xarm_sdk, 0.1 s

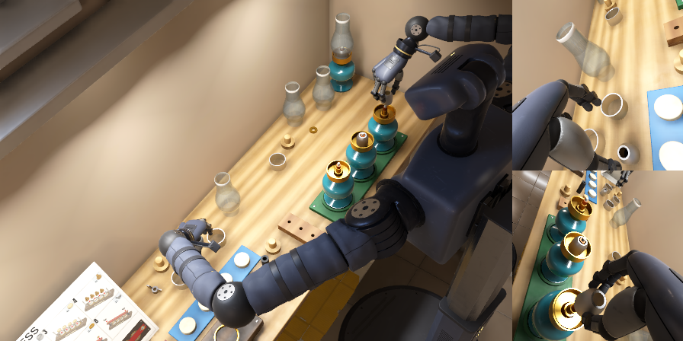R 439 -309 253, 0 0 -100, 19 98 0, 30, tips 15 24 125, 24 69 126, 6 69 125, -10 43 56, -22 42 51. L 517 418 133, -1 -1 -100, -60 80 0, 79, tips 15 0 125, 24 -93 126, 6 -94 125, -10 -40 66, -21 -39 59. Base. Camera -246 708 1479, 50 -34 -79, -68 -73 -11
right.set_servo_cartesian([439.3, -308.6, 253.2, -180.0, 0.2, 168.9])
right.set_gripper_position(268)
right.move_thumb(15.1, 23.8, 124.6)
right.move_index(23.7, 68.8, 125.7)
right.move_middle(6.5, 69.3, 125.5)
right.move_ring(-10.1, 43.3, 55.8)
right.move_little(-21.8, 41.6, 51.3)
left.set_servo_cartesian([516.6, 418.4, 133.0, -179.8, -0.7, -142.8])
left.set_gripper_position(699)
left.move_thumb(15.3, 0.2, 124.6)
left.move_index(23.8, -93.2, 125.7)
left.move_middle(5.9, -94.2, 125.4)
left.move_ring(-9.7, -40.1, 65.9)
left.move_little(-21.5, -38.9, 59.5)
base.move(0.0, 0.0, 0.0)

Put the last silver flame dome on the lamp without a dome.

right.set_servo_cartesian([440.1, -308.5, 252.5, -179.9, 0.0, 168.9])
right.set_gripper_position(136)
right.move_thumb(15.3, 33.1, 123.0)
right.move_index(22.7, 64.5, 124.2)
right.move_middle(5.6, 65.0, 124.3)
right.move_ring(-10.2, 43.6, 55.5)
right.move_little(-21.1, 40.7, 52.1)
left.set_servo_cartesian([521.7, 436.4, 101.8, -180.2, -0.1, -142.3])
left.set_gripper_position(700)
left.move_thumb(15.4, -0.4, 124.6)
left.move_middle(5.9, -94.4, 125.4)
left.move_ring(-9.8, -39.9, 66.3)
left.move_little(-20.9, -39.5, 59.6)
